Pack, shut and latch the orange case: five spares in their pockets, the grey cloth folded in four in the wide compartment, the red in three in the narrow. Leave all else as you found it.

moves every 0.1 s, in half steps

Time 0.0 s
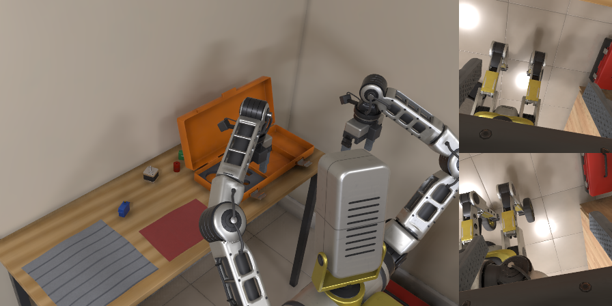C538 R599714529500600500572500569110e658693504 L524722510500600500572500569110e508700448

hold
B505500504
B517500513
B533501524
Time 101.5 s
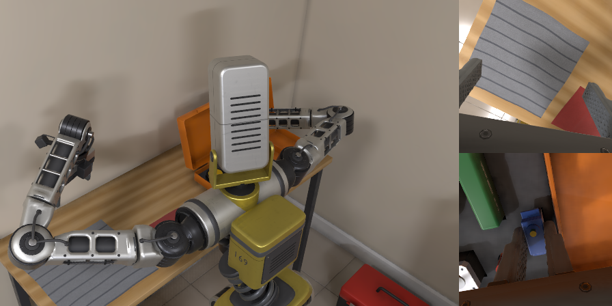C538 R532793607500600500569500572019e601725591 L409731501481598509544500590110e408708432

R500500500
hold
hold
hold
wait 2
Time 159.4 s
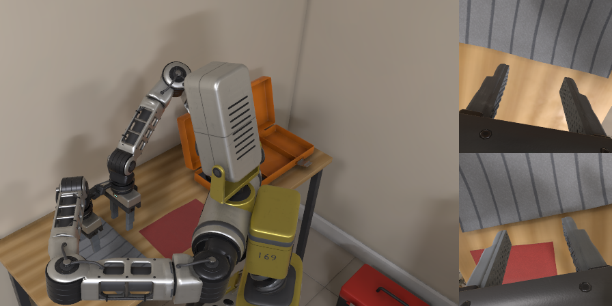C538 R436775517494600494425500567057e471685575 L417776496506600506575499433056e428719422

R500500498 L500500502500502500500
hold
hold
R500510502 L502510500
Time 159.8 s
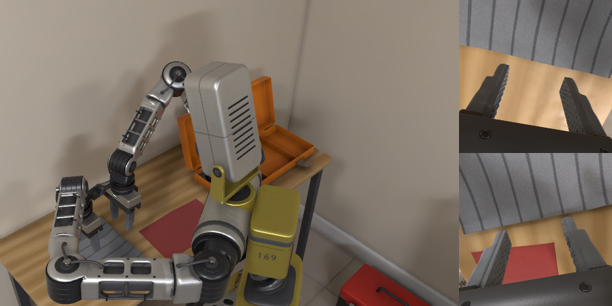C538 R436775517493600494426499567057e471685574 L417776496506600506574499432056e428719422

R498522502500498498500 L502522502500498502500e500502500
R499536504 L503536504500496502500
R499546504500498498500 L503544506500496502500
R497554505502498500500e474538502 L505554507498496500500
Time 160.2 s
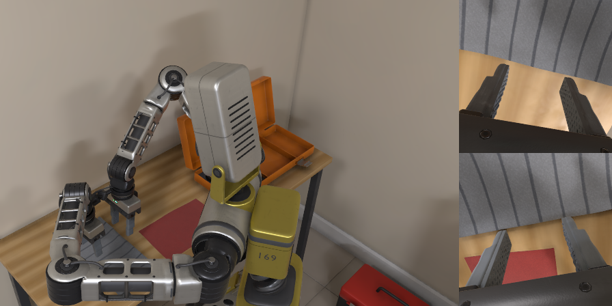C538 R436781517494600493425500567057e469689574 L418781497505600506575500434056e428722423

R496558503502498500500e471552508 L505558507498496500500
R496556501e475554508 L503556506
R498550500500498498500 L502550502500500502500
R498538498 L502538502
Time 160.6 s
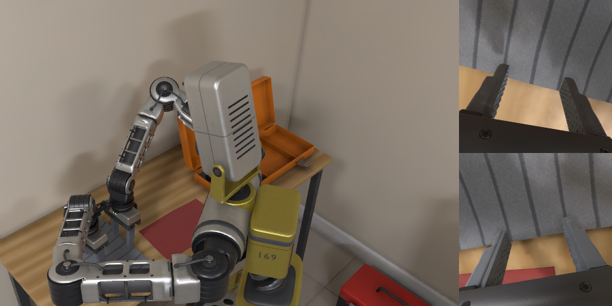C538 R435793518495600494424500566057e463700575 L419793498505600505576500435056e428727425

R498528498e490526500 L502528502
R500516500
L500504500
hold
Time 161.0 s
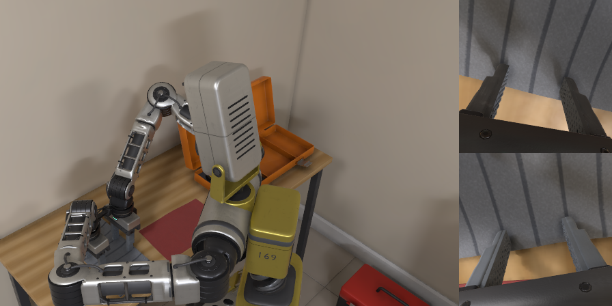C538 R435798517496600494424501565057e462703575 L419798498504600505576500435056e428729425

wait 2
R500502500 L500502500
R500504498 L500506500
R500506498 L500508500
R500508500502500500491 L500508500500500500492
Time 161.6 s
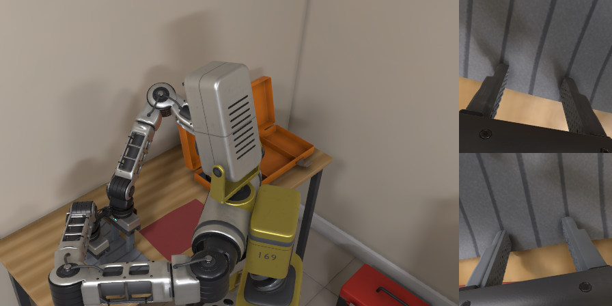C538 R435799517496600494424501565057e461703575 L419799498504600506576500435056e428730425

R500508500
R500506500 L500506500
R500508500 L500508500
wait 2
L502508500
R500506500
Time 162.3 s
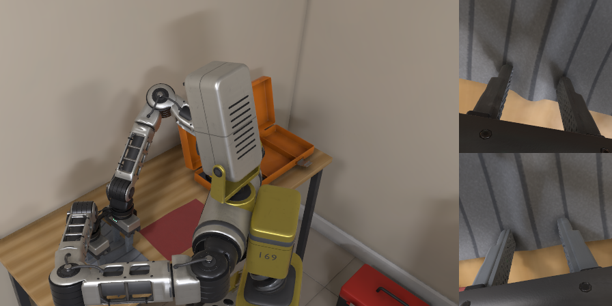C538 R435800517496600495424500565048e461704574 L419800498504600505576501435048e428730425

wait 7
R500508500
hold
R500506500
hold
hold
hold
R500508500
hold
R500506500
hold
hold
R500508500
hold
R500506500
hold
hold
R500508500
hold
hold
R500506500 L500510500
hold
L502508500500500500497
R500508500 L502508500500500500490
hold
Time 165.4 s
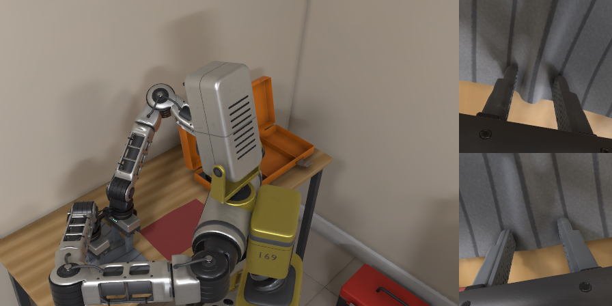C538 R435800517496600495424500565048e461704574 L419800498504600505576501435039e428730426

L500508500500500498509
R500506500
hold
R500508500498500500492 L500508500500500500492
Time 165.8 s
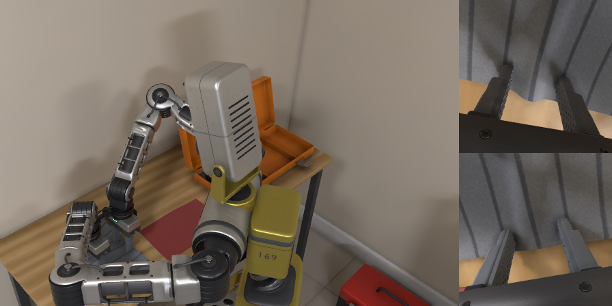C538 R435800517496600495424500565048e461704574 L419800498504600505576500435048e428730426

hold
hold
hold
R500506500500500500492 L500510500500500500492
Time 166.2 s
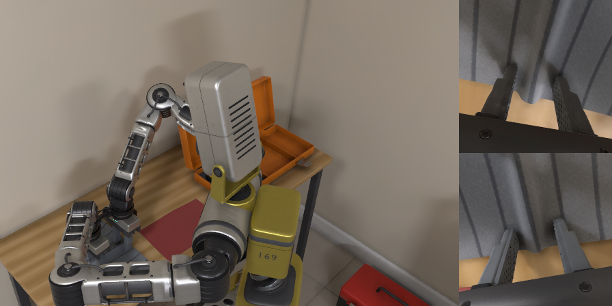C538 R435800517495600495424500565032e461704575 L419800498504600505576501435032e428730426

hold
R500508502500500500492 L500508498500500498492
hold
R500508502500502498492 L500508498500500500492
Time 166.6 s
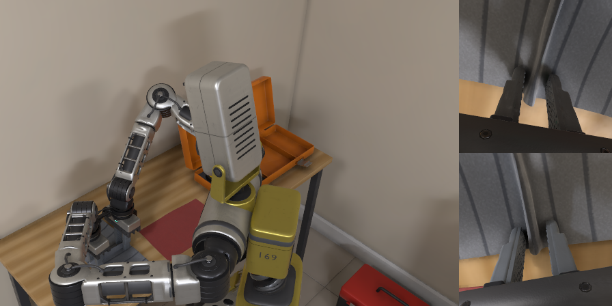C538 R435800517495600495424500565024e461704575 L419800498504600505576500435024e428730426

hold
R500506502500500500493 L502508500500500498493
hold
R502508500500500500495 L502510500500500500495
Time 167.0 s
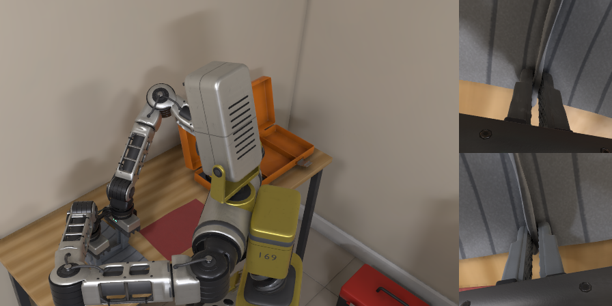C538 R435800517495600495424500565004e461704575 L419800498504600505576500435004e428730426

hold
L500508498
R502508502500500498500
hold
hold
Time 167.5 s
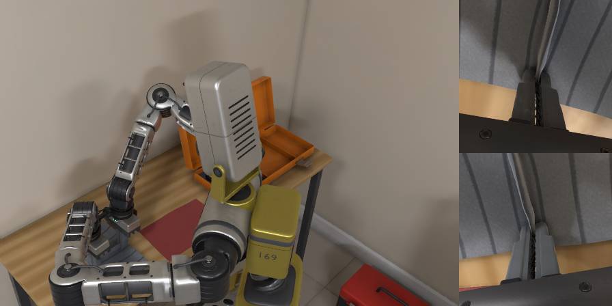C538 R435800517495600495424500565004e461704575 L419800498503600505576501435004e428730426

R502500502 L502500498
R502490500 L502490498
R500476500 L500476500
R500464500 L498462500
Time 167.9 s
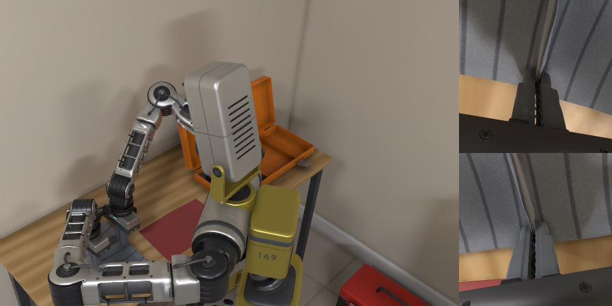C538 R435797517496600495424500565004e462703575 L419797498504600505576501435004e428729425

R500456500500500500490 L498454500
R502452500 L500450500
R500450500 L500450500
R500450502e517472504 L500450500
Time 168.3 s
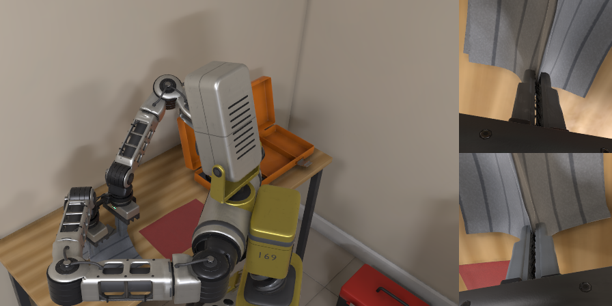C538 R435785517495600494424500565003e465698578 L419785498504600505576501435004e428724424

R500450500 L498450500
R500450500 L500452500
R500452500 L500452502e502470502
R500452500 L498452500
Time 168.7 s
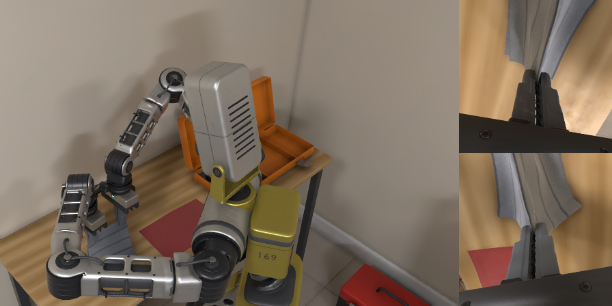C538 R435776517496600494424500565003e469693579 L419776498504600505576501435004e428719424

R498450498 L498450500
R498450500 L500450500
R498450500e516478502 L500452500
R500450500 L500452500
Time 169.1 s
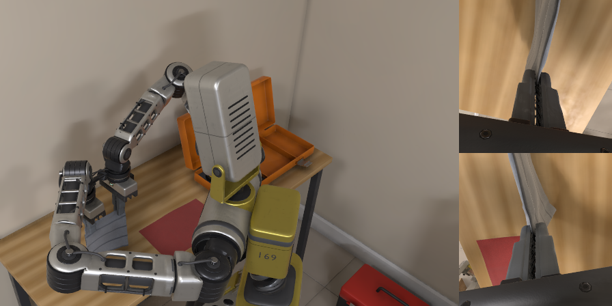C538 R435765517496600494424500565003e472689580 L419765498504600505576501435004e429714424

R500450500 L500450500
R500452502 L498452502
R500456500 L498456502
R500462500 L500460500e505476503
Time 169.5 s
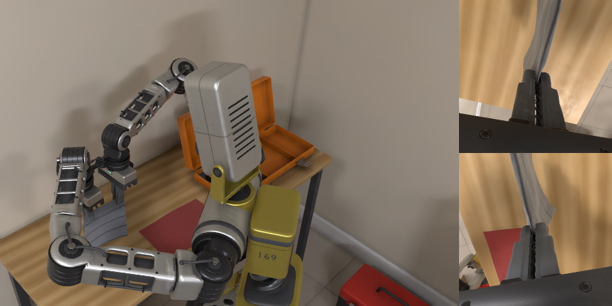C538 R435753517496600494424500565003e475685580 L419753499504600505576501435004e429709425

R498470500 L500470500
R500478500 L502478500
hold
R500496500 L500496500
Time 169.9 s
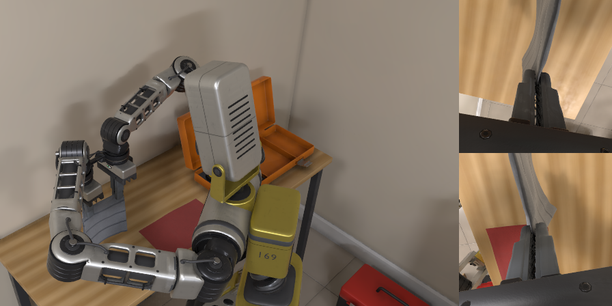C538 R435749517496600495424500565003e476684580 L419749499504600505576501435004e430706426

hold
hold
hold
hold
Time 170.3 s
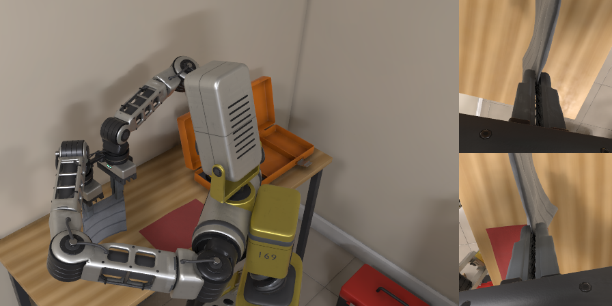C538 R435749517496600495424500565003e476684580 L419749499504600505576501435004e430706426

hold
hold
hold
hold
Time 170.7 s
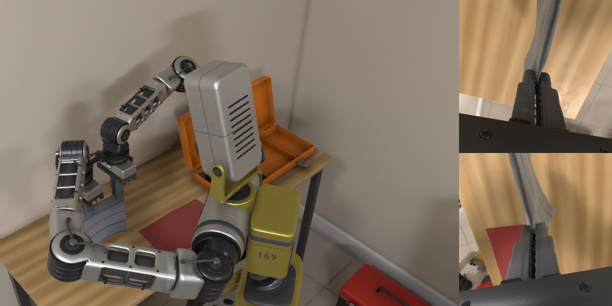C538 R435749517496600495424500565003e476684580 L419749499504600505576501435004e430706426

hold
hold
hold
hold
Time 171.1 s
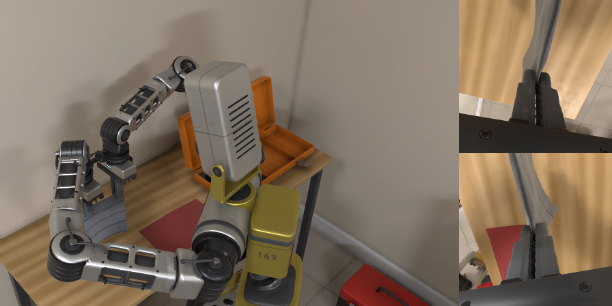C538 R435749517496600495424500565003e476684580 L419749499504600505576501435004e430706426

hold
hold
hold
hold
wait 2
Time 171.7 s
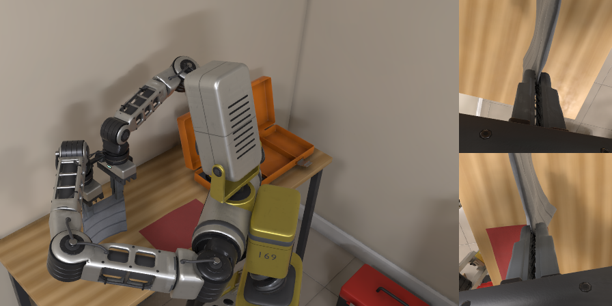C538 R435749517496600495424500565003e476684580 L419749499504600505576501435004e430706426

B494500501
B484500503
B471500506
B459500509
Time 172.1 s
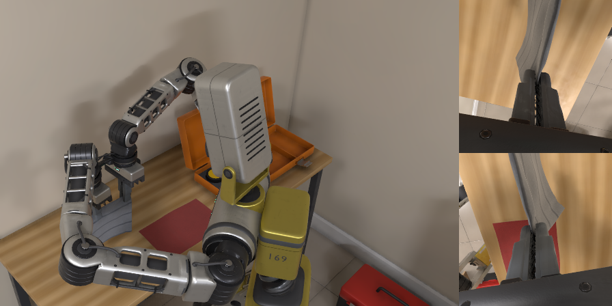C538 R441749515496600494424501565003e481684578 L425750496504600505577500436004e437706424

B450499511
B443499512
B438499513
B436499514
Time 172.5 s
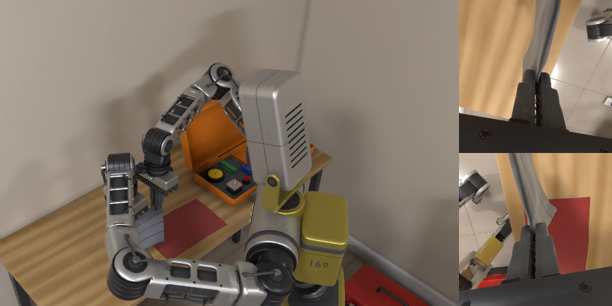C538 R467749507496600494421500561003e502684572 L452749487504600505579501439004e463706416

B437499514
B440500513
B446500512
B454500510
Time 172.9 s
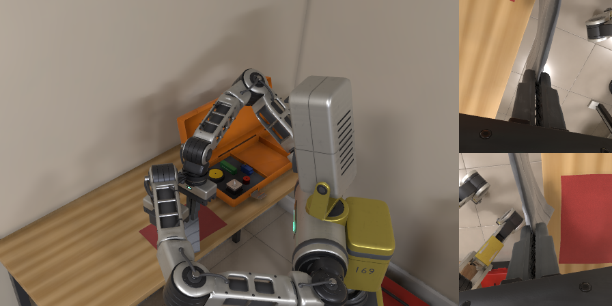C538 R489749500496600494419500559003e524684566 L474749480503600506581501442004e492706409

B463499508
B475499505
B488500503
L496502501500500498500 B497500499
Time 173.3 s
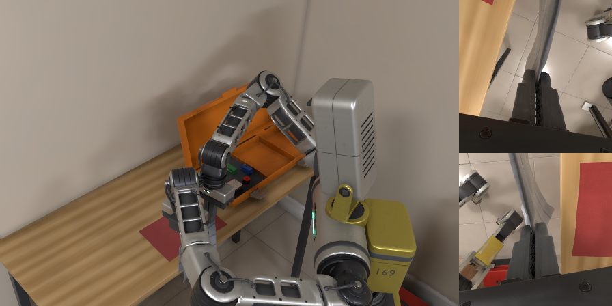C538 R500749497496600494418500557003e535684564 L486749477503600506582501443004e505706406

B501500493
B501500486
B500500479
B499500472
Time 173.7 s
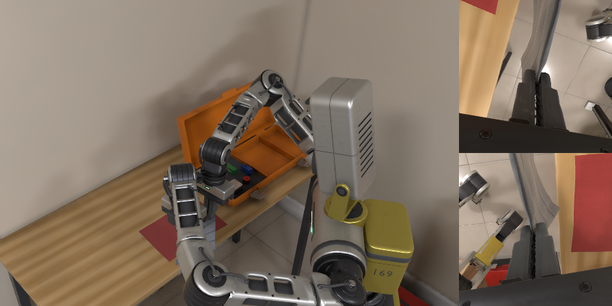C538 R501749501496600494420500560003e538684566 L486749482504600505580500440004e502706410

B499500466
B499500460
L500500502 B500500454
R500500502 B500500448
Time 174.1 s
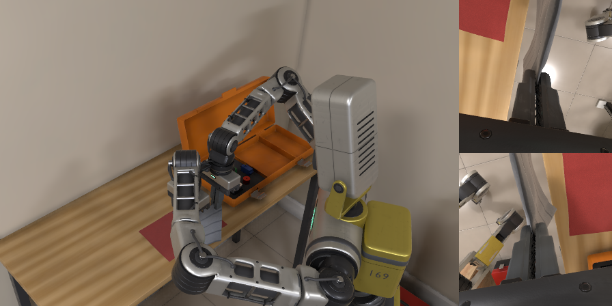C538 R505749514495600495429500571003e549684572 L488749496505600505571500429004e495706421

B500500442
B500500437
B500500433
B500500429
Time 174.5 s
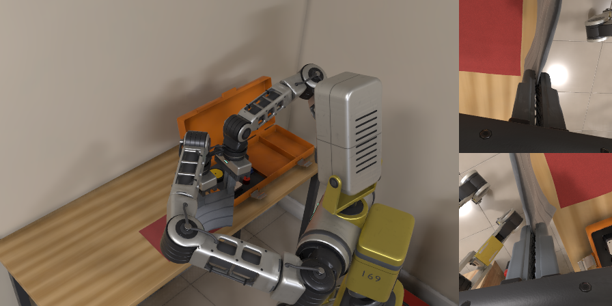C538 R515749530494600496444500583003e569684579 L494749517506600504556500417004e487706441

B500500426
B500500423
B500500420
B500500418
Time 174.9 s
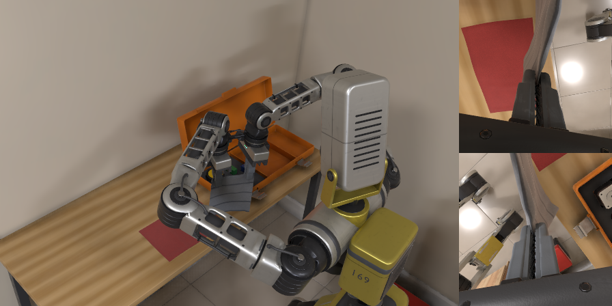C538 R530749547493600497466500594003e594684582 L507749539506600502535500406004e482706466

B500500417
B500500416
R502500500 B500500416
L502500500 B500500416
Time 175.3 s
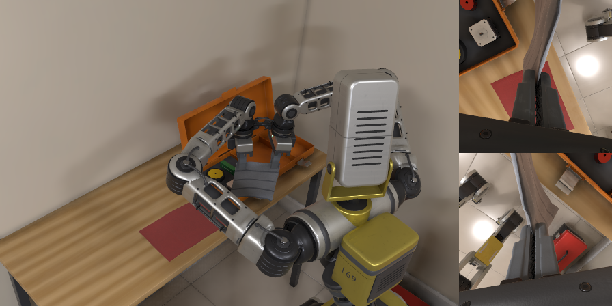C538 R548749559493600499487500599003e621684578 L524749556507600501513500401004e483706495

R500500500 B500500417
L500500500 B500500419
B500500421
B500500424
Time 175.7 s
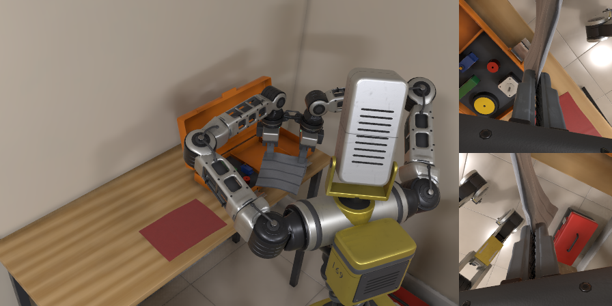C538 R573749568493600501515500599003e646684568 L549749572507600499485500401004e492706521

B500500427
B500500431
B500500435
B500500439
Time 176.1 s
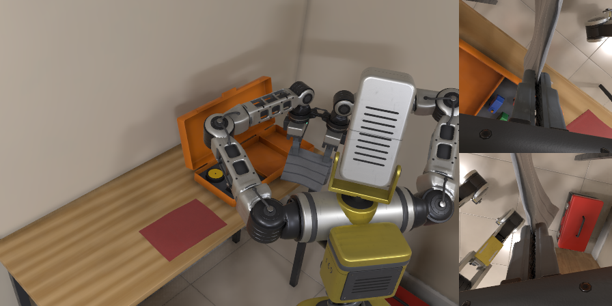C538 R593749570493600502535500594003e665684555 L570749579506600498465500406004e504706541

B500500444
B500500450
B500500456
R498500500 L498500500 B500500462
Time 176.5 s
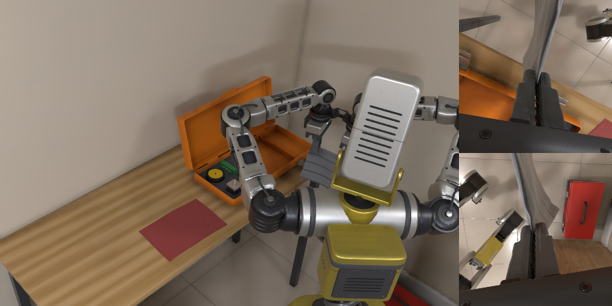C538 R606749569494600503547500588003e676684543 L584749581506600497453500412004e516706554

B500500469
B500500475
B500500482
R498500500 L498500500 B500500489
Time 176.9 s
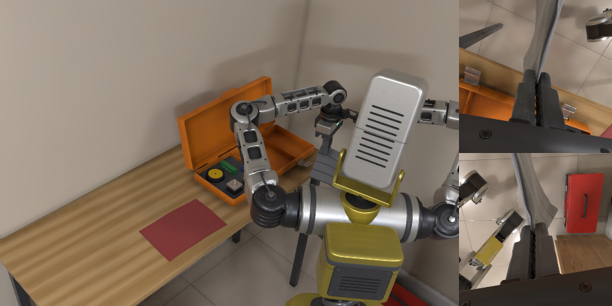C538 R614749568494600504554500584003e681684536 L593749581506600496446500416004e522706560

hold
B504500506
B511500519
B520500533
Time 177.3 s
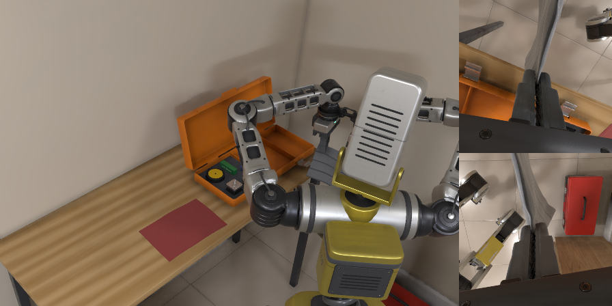C538 R610749571494600504551500586003e680684539 L590749584506600497449500414004e521706561

L498502502 B527501545
L498500500 B533502555
R498500500 B538502563
L498500500 B542503569
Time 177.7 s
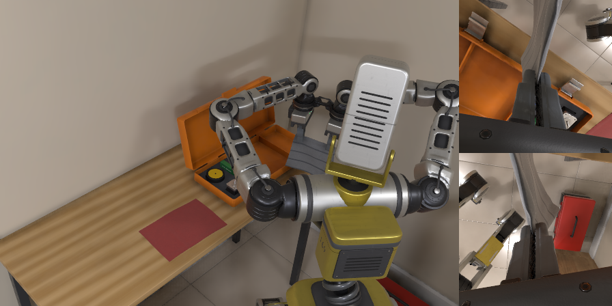C538 R596749586493600503538500592003e668684566 L573749595506600498462500408004e507706562

B545503573
R498500500 L498500500500498500500 B545503575
L498500500 B544503574
B541503569
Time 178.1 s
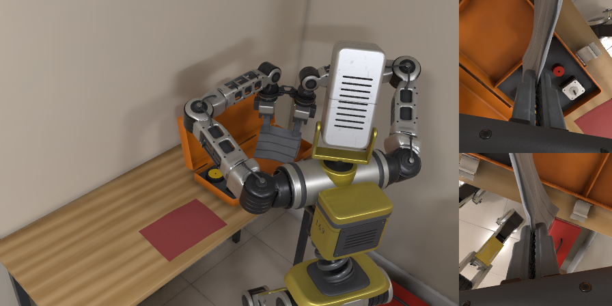C538 R566749605493600501514500599003e645684600 L542749608507600499487500401004e489706560

B537502562
B532502554
B526501544
L502500500 B519501531
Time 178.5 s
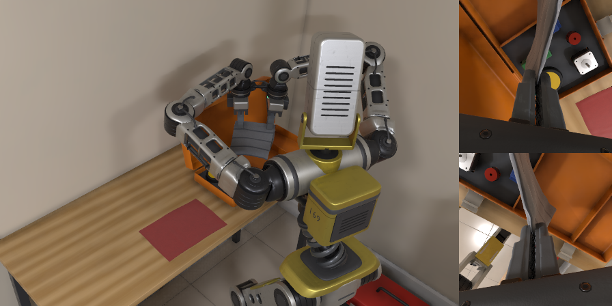C538 R546749612493600500499500600003e622684622 L522749612507600500502500400004e476706556

B510500518
R504500499
hold
L502498500
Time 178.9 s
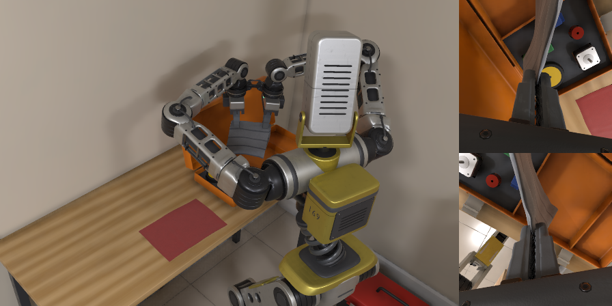C538 R544749613493600500497500600003e618684625 L520749612507600500504500400004e474706555

hold
hold
hold
hold
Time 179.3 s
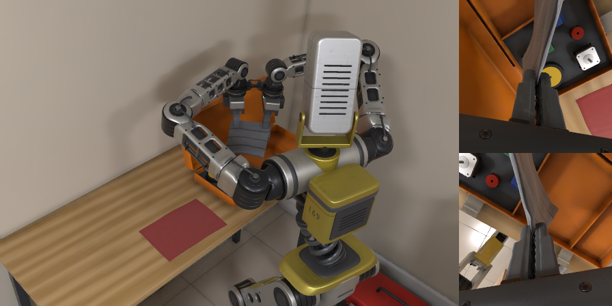C538 R544749613493600500497500600003e618684625 L520749612507600500504500400004e474706555

hold
hold
hold
hold
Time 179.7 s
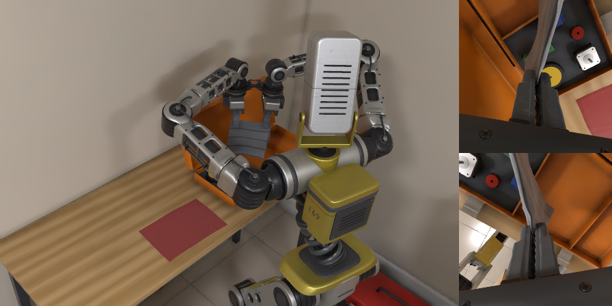C538 R544749613493600500497500600003e618684625 L520749612507600500504500400004e474706555

hold
hold
hold
hold
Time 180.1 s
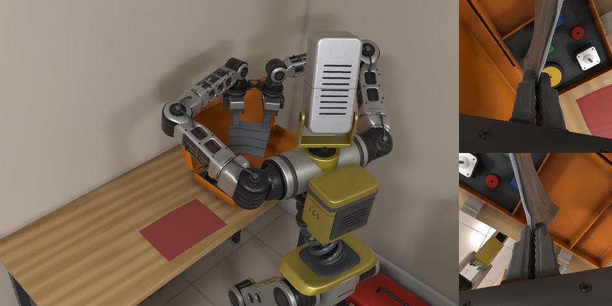C538 R544749613493600500497500600003e618684625 L520749612507600500504500400004e474706555

hold
hold
hold
hold
hold
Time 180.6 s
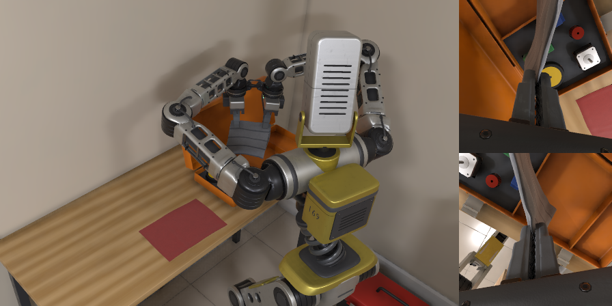C538 R544749613493600500497500600003e618684625 L520749612507600500504500400004e474706555

hold
hold
hold
hold
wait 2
